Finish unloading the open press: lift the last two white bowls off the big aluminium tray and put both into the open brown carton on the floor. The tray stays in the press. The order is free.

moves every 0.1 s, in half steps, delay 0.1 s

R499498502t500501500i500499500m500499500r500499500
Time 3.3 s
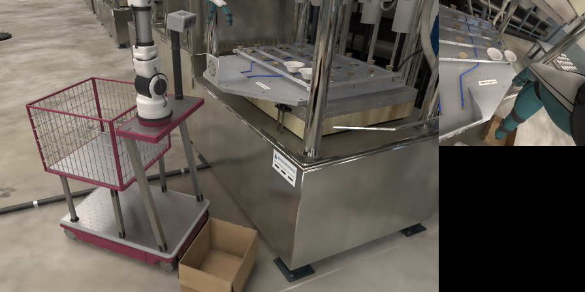C528 R500567698500600500593500463096t515488623i521606624m504606625r487607622e420516626

R511504496500494503500t500511501i500488501m500488500r500488500
R532516491502486507500i500487501
R557528483505478507500t500515501i500487501m500488500r500489500
R579536479508470507500t500513500i500488500m500488500r500489500
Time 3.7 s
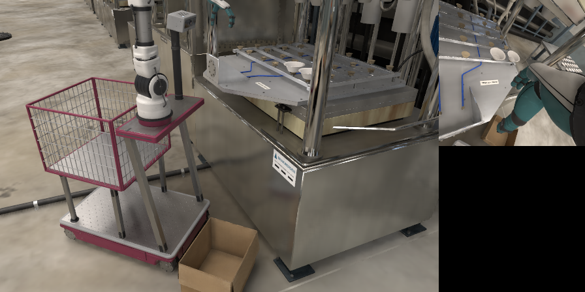C528 R505570696497600501595504469081t515498624i521594625m504596625r487596622e421516626

R589540477507466504500t500513500i500488500m500488500r500488500
R599544472510466498500t500512500i500490500m500488500r500488500
R594542471511468491500t500510500m500489500r500488500
R594544465509470487500t500510499i500495499m500497499r500494500
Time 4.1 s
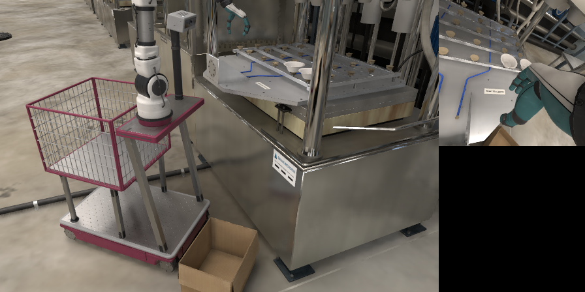C528 R527580690495600506600505497050t515515624i521580626m504580625r488581622e426516628

R591540463509476481500t500502500i500495500m500495500r500495500
R591538463510480477500t500502500i500497500m500498500
R592538461509484471500t501515497i500490499m500493499
R592538461506490468500t500501500i500498500m500499500
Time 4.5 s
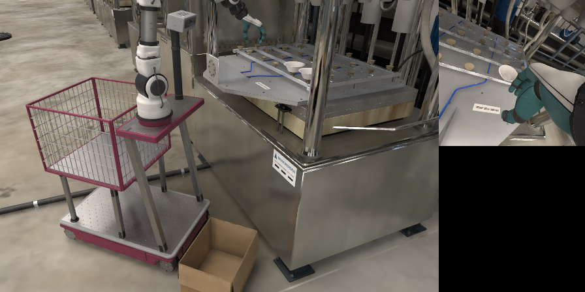C528 R547589682509599512599490512038t515521624i521574625m504575625r488576622e432517631

R588536460503494466500t500497500i500501500
R586536459503496466500
R586538456503498463500t500496501
R589540456502500462500
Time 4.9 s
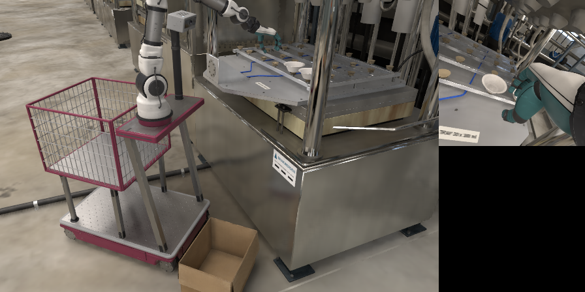C528 R565596674529595515594469515041t515519624i521575625m504575625r488576622e439518633

R584538459502502462500
R578540456499504462500e577528543
R565534461496504465500e572528536
R546524471495502475500e556526530
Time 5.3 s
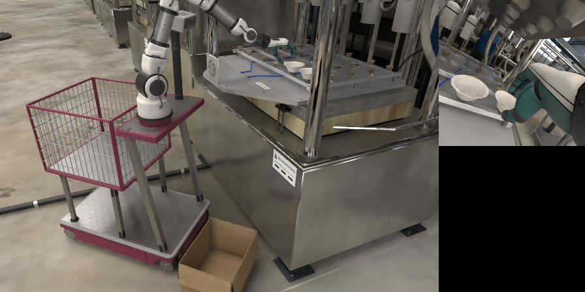C528 R584604664554583514582445514041t515519625i521575625m504575625r488576622e454522642

R526514485498502485500e534518522
hold
R500500500500500497500
hold
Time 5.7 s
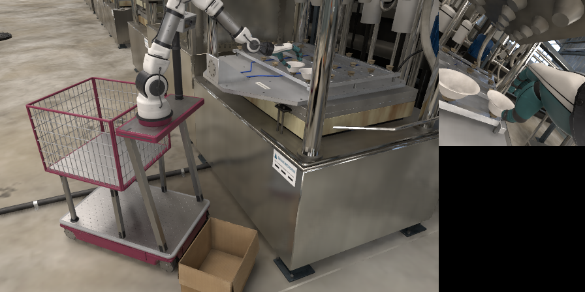C528 R589607661562578512576437515041t515519625i521575625m504575625r488576622e461526646

Rt500502500i500499500m500499500r500498500
R505510504t500506500i500495500m500495500r500495500
R515530507r500495500
R523546510t500505500i500495500m500495500r500495500
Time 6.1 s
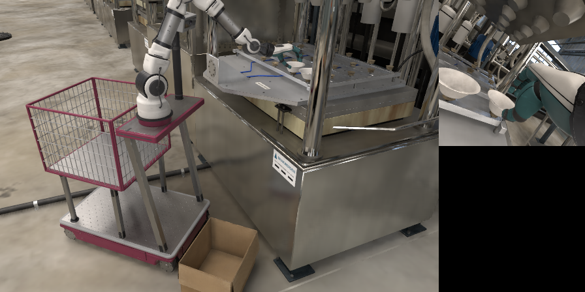C528 R591610662562578512576437515033t515523625i521571625m504572625r488572622e465527648

R527552508t500505500i500495500m500495500r500495500
R523544507t500505500i500495500m500495500r500495500
R514532505t500505500i500495500m500495500r500494500
R506514502t500505500i500495500m500495500r500494500
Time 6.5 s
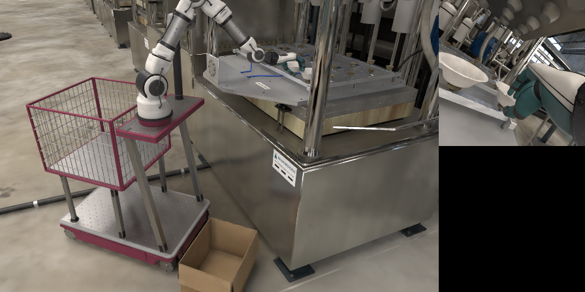C528 R596620663562578512576437515023t515528625i521566625m504567625r488567622e472532651

Rt500505500i500495500m500495500r500494500
Rt500505500i500495500m500495500r500494500
Rt500505500i500495500m500495500r500494500
Rt500505500i500495500m500495500r500494500
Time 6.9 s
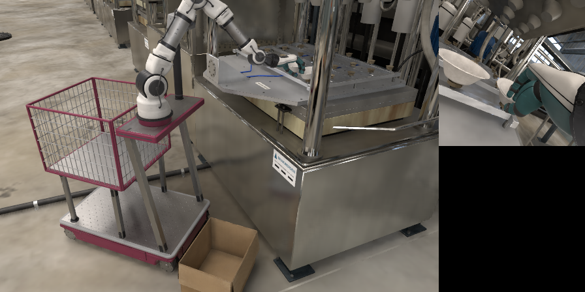C528 R596621663562578512576437515010t516534625i521560625m504560625r488558622e474533652

Rt499505500i500495500m500495500r500494500
Rt499501500i500499500m500495500r500494500
R496494502m500495500r500500499
Rt500505499i500497499m500499500r500498499
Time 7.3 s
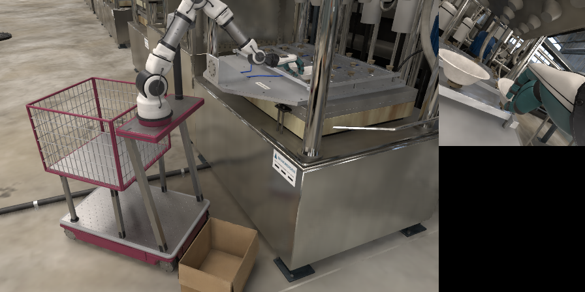C528 R596621663562578512576437515006t515535625i521558626m504554625r487554623e474533652

Rt500510497i500494498m500500499r500498499
Rt501514496i500492498m500499499r500498499
Rt501516495i499490497m500498499r501497499
R499496502t501514495m500498499r501496498
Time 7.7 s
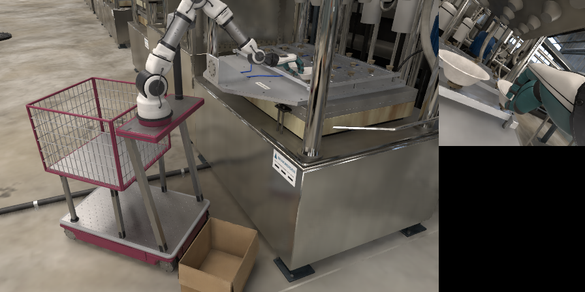C528 R596620663562578512576437515001t516539625i521557626m504553625r487555622e474533652

R499490502i499490496
R499480502t500512496m500498498
R495462496499500502500t500510496i500489496m500498499
R489446488499500504500
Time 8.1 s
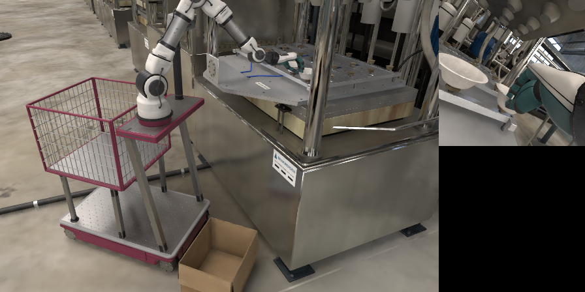C528 R596618663562578512576437515000t516541624i521556625m504553624r487554622e473532652

R470440471498504511500
R453448456496506517500
R453462456497506516500
R465478467498506514500t499511496i499492497
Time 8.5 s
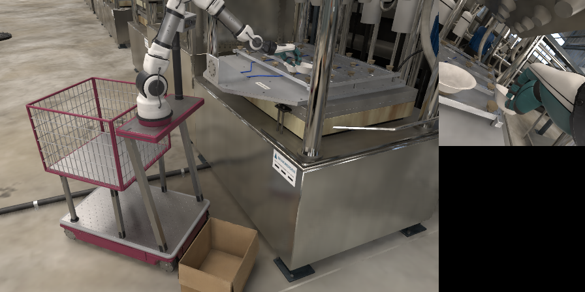C528 R589607656555583508582444514000t516540624i522555625m504552624r487554622e462526644

R480490483
hold
hold
R496496499499500502500
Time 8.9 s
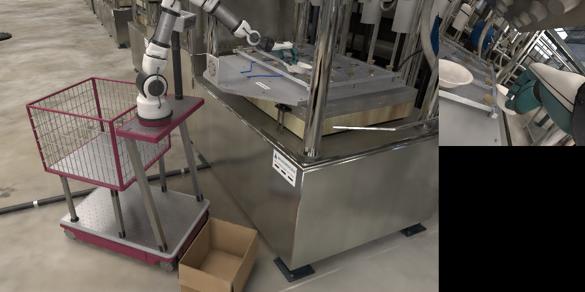C528 R586606653551586507585449512000t516540624i521556625m504552624r487554622e457523640

R483490483499504507500
R466482460499510513500
R443476432499514520500t498511497
R427480413498518527500
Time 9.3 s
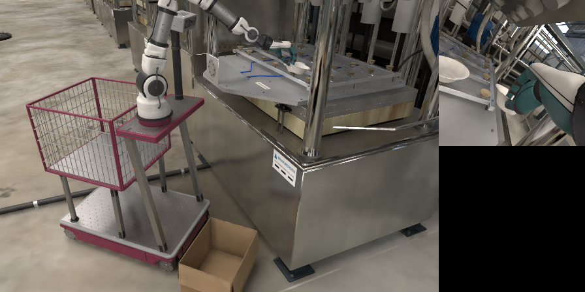C528 R578603644543590504590457507000t516540624i521556625m504552624r487554622e449520635

R421494402496520529500
R425512403495520527500
R433542407493518526500
R443568419495516527500
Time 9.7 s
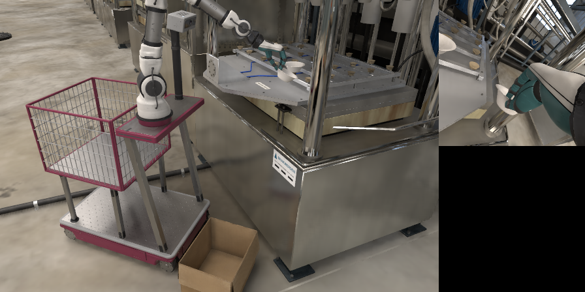C528 R562607623525597496597475495000t516540624i521556626m504552624r487554622e439517628

R451590428495514530500
R459600443495512530500
R468608454496510529500
R470618458498508530500
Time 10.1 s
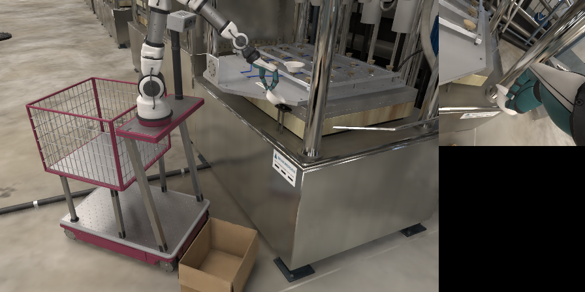C528 R552628610503600492599496486000t516540624i521556626m504552624r487554622e448519627

R472622465499506528500
R470626471499506526500
R470626477502506523500
R470630479502504523500
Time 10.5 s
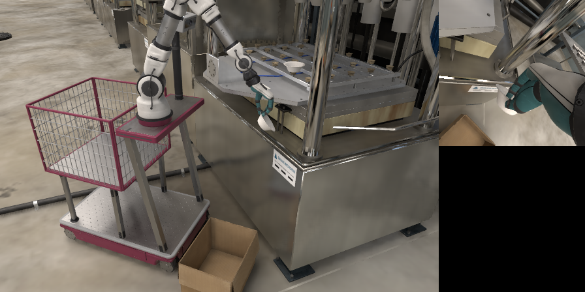C528 R545656603483598493597515481000t516540624i521556626m504552624r487554622e468527625

R473628479503504521500t497510496i499491496
R473628479504504520500
R474624478505504515500
R475624480504504514500
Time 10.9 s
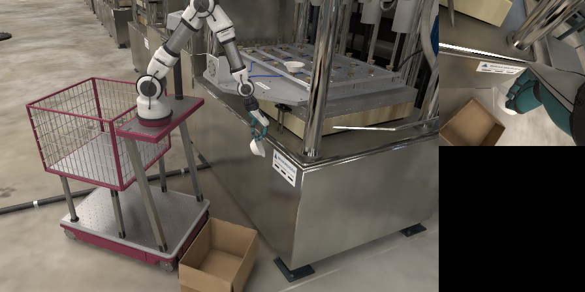C528 R540680599470595496594529480000t516540624i521556625m504552624r487554622e485537620

R473626482505504512500
R472626486506504511500
R469626487506506508500
R468628491506506508500
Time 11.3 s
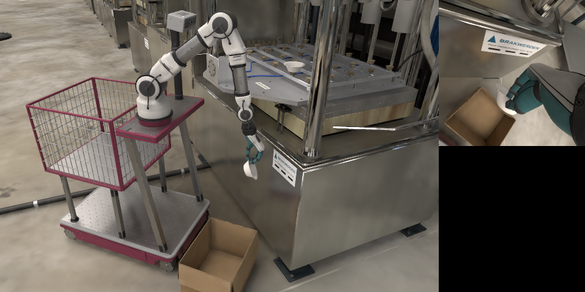C528 R533712595460592502589539478000t515540624i520556625m504552624r487554622e507561609

R473626492506506505500e563614464
R474630490506506505500e557622465
R475626489506506502500e546624466
R475624489504506501500e536624465
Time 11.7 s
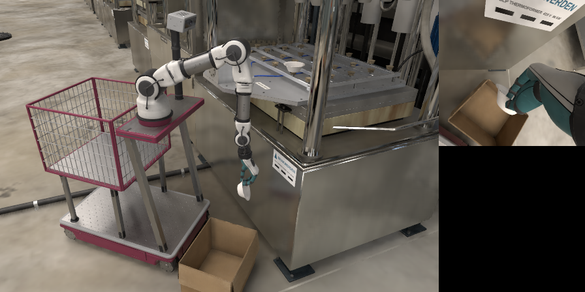C528 R527740593456590509586544476000t515540624i520556625m504552624r487554622e519586601

R472626489504506501500
R472624489503506500500
R470628495503506500500
R473628500501506498500
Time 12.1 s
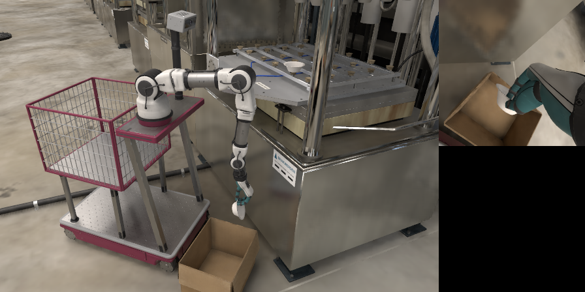C528 R522764591456589513585546474000t515540624i520556625m504552624r487554622e523607595

R479632503500508497500
R483630501500506497500
R484634500500506497500
R489630498498506496500
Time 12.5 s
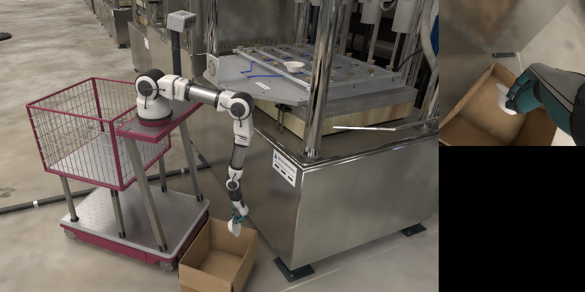C528 R518793591457589516584546471000t515540624i520555625m504552624r487554622e522636593

R490626499495504493500m501498499
R490624502497502492500
R495604503497502492500
R497584500497502492500
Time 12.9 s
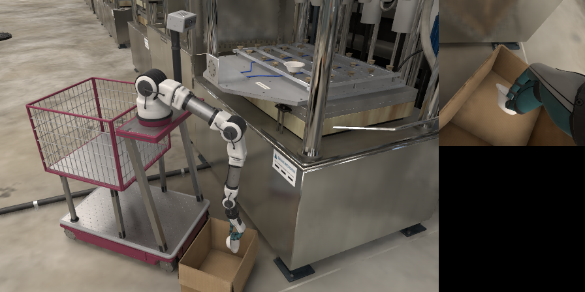C528 R516823591461591516584542467000t515540624i520555625m505552624r487554622e512670595

R502558501495502493500
R500542503497500495500
R500520503
hold
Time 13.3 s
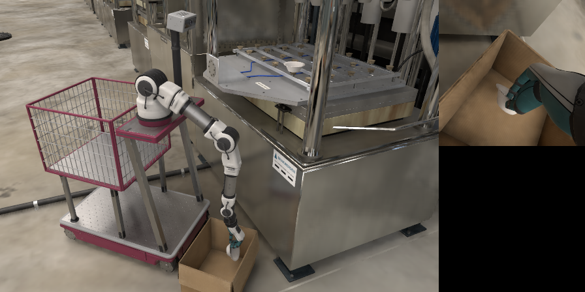C528 R516833592464592514586539466000t515540624i520555625m505552624r487554622e508679597

hold
R500496500498500499500
hold
hold
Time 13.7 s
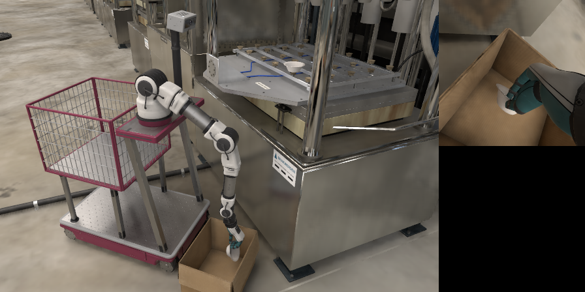C528 R516833591464592514586538466000t515540624i520555625m505552624r487554622e507680598

hold
hold
R502498501
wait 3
R500496500t499505499i500496499m500499500r500498499
R502494501t501500500i500499500m500499500r500499500
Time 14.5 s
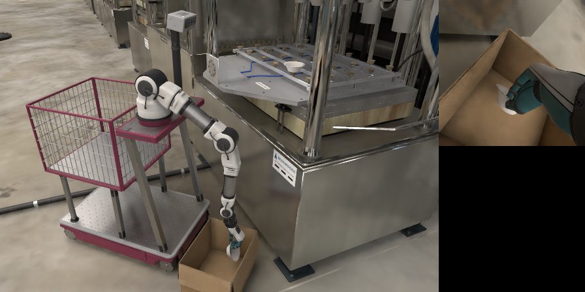C528 R516834592464592514586538466000t515539624i520556625m505552624r487554622e507680598

R502490501t500498500i500502500m500502500r500502500
R502484501t500496500i500504500m500505500r500505500
R502462501502502501500t499489499i500511499m500513500r499515501
R503436500505504504500t499480500i500520500m500516501r501517500
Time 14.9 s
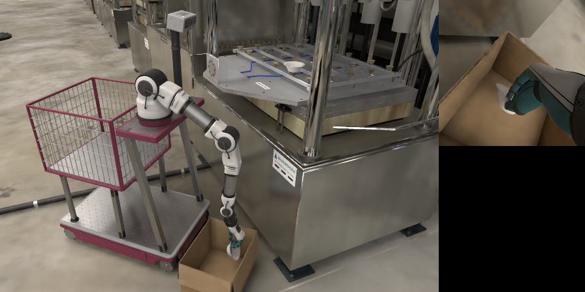C528 R516831592464592514586538466005t516536624i520559625m505555624r487557622e508679598

R503402500505506507500t499483500i500515500m500516501r501512500e545406481
R504376498505506507500t500490500m499512501r501509499e548380481
R507364501503506505500
R507360501505504504500
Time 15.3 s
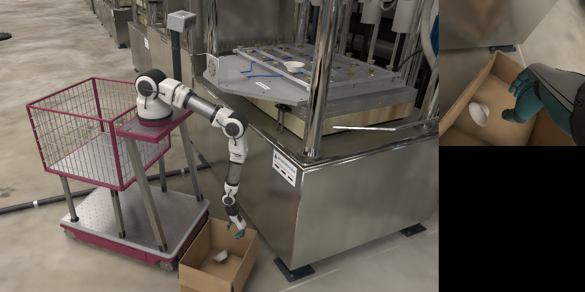C528 R518806592462591519583542463040t515519624i521575625m504574625r488574622e519653594

R509358502
R507360501
R509362502500498500500
R511362502498496499500
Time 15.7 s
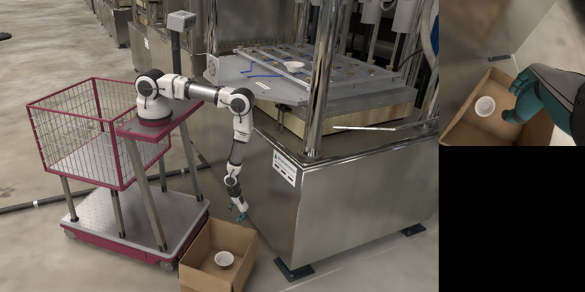C528 R519777592462590520583543463041t515519624i521575625m504575625r488575622e523624592

R516360503498496496500
R517360502498496496500
R520360501497496495500
R523362504495494490500
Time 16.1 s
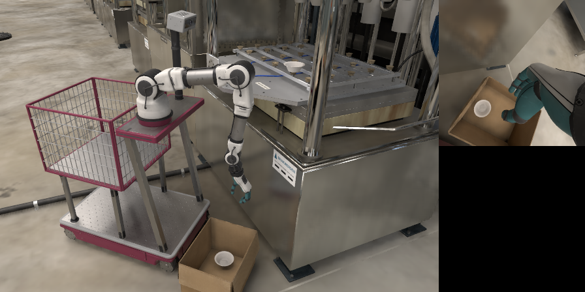C528 R522751592465592517585539465041t515519624i521575625m504575625r488575622e521601593

R524366505495494488500
R526366507495494488500e453378536
R528366511495494485500
R528366514493494483500
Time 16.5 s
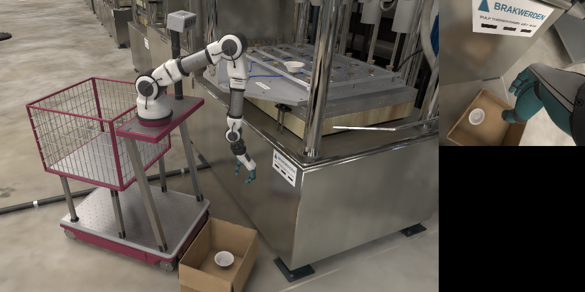C528 R528722593473596512590529467041t515519624i521575625m504575625r488575622e513574600

R528370514493494481500
R529364515493492478500
R531368516493492478500
R533366520494492476500
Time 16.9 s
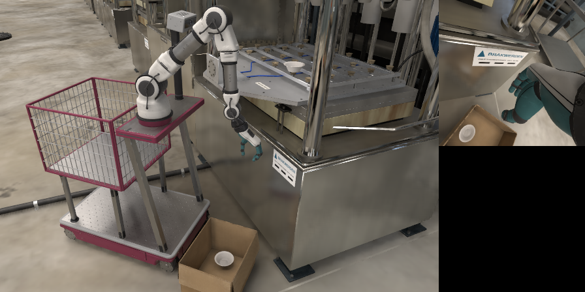C528 R536691596490599505595511471041t515519624i521575625m504575625r488575622e493544610

R530372526493492475500
R526366531492492472500
R527366536494490471500
R525372538495490472500
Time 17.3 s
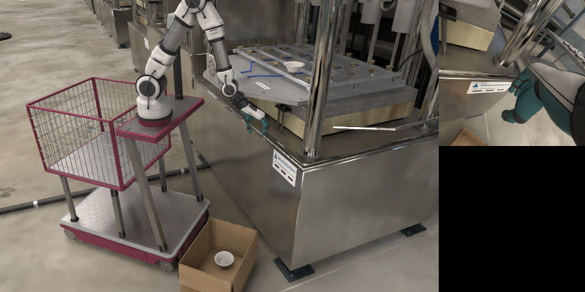C528 R542667600507600500597493476041t515519624i521575625m504575625r488575622e477532617

R527374548495488472500
R525376556495486469500
R526386565495484469500
R529394570495484472500
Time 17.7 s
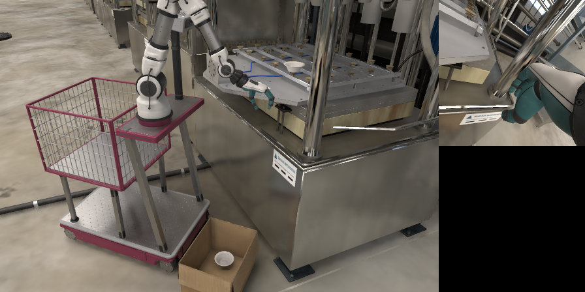C528 R550637613531595498594469488041t515519624i521575625m504575625r488575622e452520623

R530402582498482475500
R528412593500480476500
R531422604498478477500
R533436611499476480500
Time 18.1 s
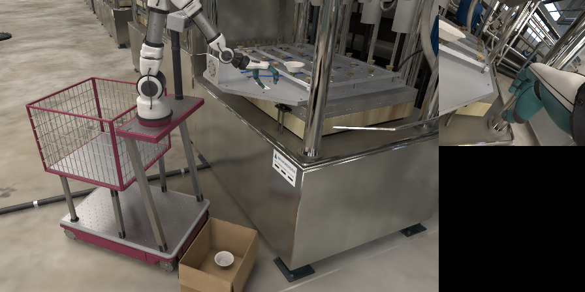C528 R558618632547588502588453502041t515519624i521575625m504575625r488575622e442518626

R534450620499476483500
R533462624500476484500
R532474628501476487500
R532484631504476490500
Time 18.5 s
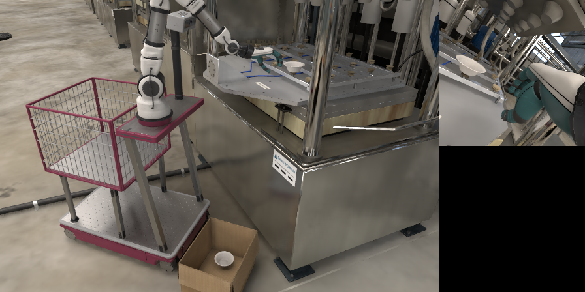C528 R565610655555583509582444515041t515519624i521575625m504575625r488575622e444518629

R532488631504478490500
R533490627504480490500
R524492603504484493500
R514494573504488495500
